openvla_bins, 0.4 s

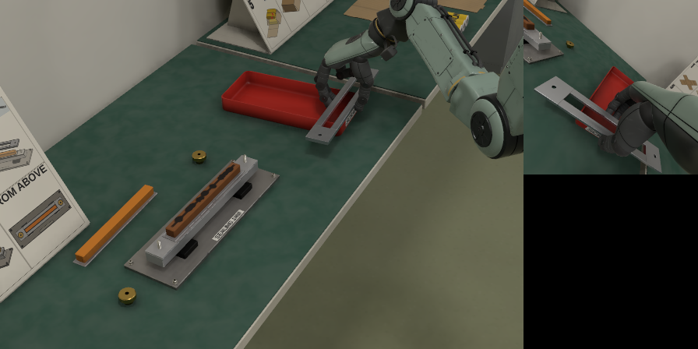R 173 -155 1567, 4 79 61, -90 -24 37, 42, tips 20 24 149, 31 86 150, 8 86 150, -14 51 67. Camera 1737, -4 -79 -61

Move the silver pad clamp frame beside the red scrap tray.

129 130 130 128 128 128 62 128 128 128 128 128 128 128 128 128 128 128 128
